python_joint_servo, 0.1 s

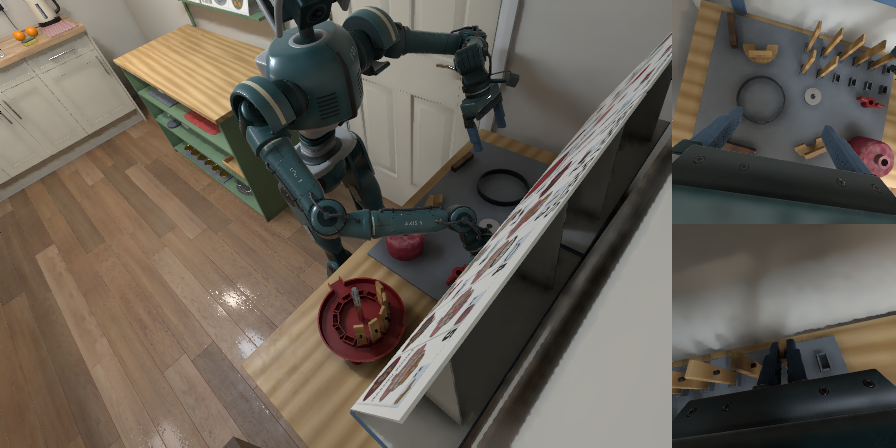R joints 60 15 -71 62 15 -53 63, 708 -100 927, 79 -2 -62, -3 -100 0, 9. L joints 65 50 -57 123 60 -98 60, 462 200 1064, 42 -1 -91, -3 -100 0, 110. Torso joints 461. Base. Camera 758 -596 1701, -52 38 -76, 73 67 -16
right.servo_j([1.046, 0.256, -1.235, 1.087, 0.259, -0.928, 1.093])
right.gripper.move(0.009)
left.servo_j([1.127, 0.876, -0.993, 2.149, 1.055, -1.705, 1.044])
left.gripper.move(0.110)
torso.move(0.461)
base.move(0.000, 0.000, 0.000)

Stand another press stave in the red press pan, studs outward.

right.servo_j([1.070, 0.269, -1.259, 1.112, 0.283, -0.946, 1.106])
right.gripper.move(0.000)
left.servo_j([1.126, 0.876, -0.994, 2.149, 1.054, -1.704, 1.044])
